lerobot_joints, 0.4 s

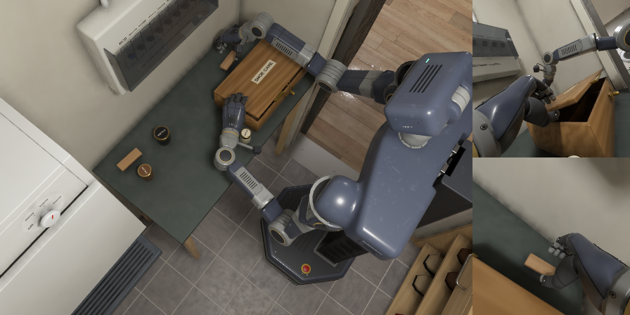R joints 11 54 -23 51 21 -66 1, 704 -185 919, -1 5 -100, 99 11 0, 54, tips 15 12 124, 21 81 125, 4 81 125, -13 82 122, -28 84 109. L joints 25 15 -33 84 95 -56 -72, 506 -21 962, 24 -78 -58, -39 47 -79, 20, tips 15 -29 124, 20 -65 125, 4 -65 125, -13 -66 122, -27 -67 109. Torso joints 611. Base. Camera 156 540 2120, 20 -31 -93, -79 -61 3
{"right_j1.pos": 11.0, "right_j2.pos": 54.4, "right_j3.pos": -22.5, "right_j4.pos": 51.1, "right_j5.pos": 20.6, "right_j6.pos": -65.7, "right_j7.pos": 1.3, "right_grip.pos": 56, "right_thumb_x.pos": 14.9, "right_thumb_y.pos": 12.5, "right_thumb_z.pos": 124.2, "right_index_x.pos": 21.0, "right_index_y.pos": 80.9, "right_index_z.pos": 125.3, "right_middle_x.pos": 4.4, "right_middle_y.pos": 81.4, "right_middle_z.pos": 125.0, "right_ring_x.pos": -12.5, "right_ring_y.pos": 81.8, "right_ring_z.pos": 121.7, "right_little_x.pos": -27.6, "right_little_y.pos": 84.1, "right_little_z.pos": 109.2, "left_j1.pos": 24.6, "left_j2.pos": 14.8, "left_j3.pos": -33.1, "left_j4.pos": 83.8, "left_j5.pos": 94.8, "left_j6.pos": -56.2, "left_j7.pos": -72.3, "left_grip.pos": 21, "left_thumb_x.pos": 15.0, "left_thumb_y.pos": -29.0, "left_thumb_z.pos": 124.2, "left_index_x.pos": 20.4, "left_index_y.pos": -64.6, "left_index_z.pos": 125.1, "left_middle_x.pos": 4.1, "left_middle_y.pos": -64.5, "left_middle_z.pos": 125.2, "left_ring_x.pos": -12.8, "left_ring_y.pos": -65.7, "left_ring_z.pos": 121.9, "left_little_x.pos": -27.4, "left_little_y.pos": -67.4, "left_little_z.pos": 109.3, "t1.pos": 611.1, "forward.pos": 0.0, "left.pos": 0.0, "turn_left.pos": 0.0}

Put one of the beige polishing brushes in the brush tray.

{"right_j1.pos": 10.8, "right_j2.pos": 53.7, "right_j3.pos": -22.5, "right_j4.pos": 50.1, "right_j5.pos": 20.4, "right_j6.pos": -63.9, "right_j7.pos": 1.1, "right_grip.pos": 56, "right_thumb_x.pos": 15.0, "right_thumb_y.pos": 12.5, "right_thumb_z.pos": 124.2, "right_index_x.pos": 20.9, "right_index_y.pos": 81.0, "right_index_z.pos": 125.3, "right_middle_x.pos": 4.4, "right_middle_y.pos": 81.5, "right_middle_z.pos": 125.0, "right_ring_x.pos": -12.5, "right_ring_y.pos": 81.9, "right_ring_z.pos": 121.7, "right_little_x.pos": -27.8, "right_little_y.pos": 83.4, "right_little_z.pos": 109.0, "left_j1.pos": 24.5, "left_j2.pos": 14.8, "left_j3.pos": -33.1, "left_j4.pos": 83.9, "left_j5.pos": 94.6, "left_j6.pos": -56.1, "left_j7.pos": -72.1, "left_grip.pos": 17, "left_thumb_x.pos": 16.2, "left_thumb_y.pos": -33.2, "left_thumb_z.pos": 123.5, "left_index_x.pos": 20.5, "left_index_y.pos": -64.6, "left_index_z.pos": 125.1, "left_middle_x.pos": 4.1, "left_middle_y.pos": -64.2, "left_middle_z.pos": 125.1, "left_ring_x.pos": -12.8, "left_ring_y.pos": -65.8, "left_ring_z.pos": 121.8, "left_little_x.pos": -27.5, "left_little_y.pos": -66.7, "left_little_z.pos": 109.3, "t1.pos": 611.2, "forward.pos": 0.1, "left.pos": 0.0, "turn_left.pos": 0.0}
